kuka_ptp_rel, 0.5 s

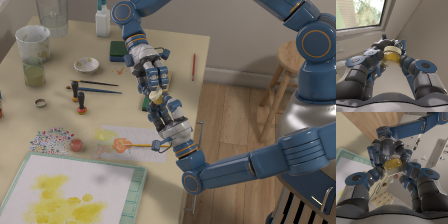R joints 60 40 32 82 19 77 -128, 463 -346 265, 17 85 -50, -5 51 86, 31, tips 0 -28 116, 15 26 117, -15 26 117. L joints -11 103 25 58 96 86 12, 464 -300 238, 4 -74 67, -6 67 74, 26, tips 0 25 116, 15 -24 117, -15 -24 117. Torso joints 179. Camera 1175 610 1142, -49 -61 -63, -80 60 5

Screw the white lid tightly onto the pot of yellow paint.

R: GRIP(31.0)
L: GRIP(10.8)
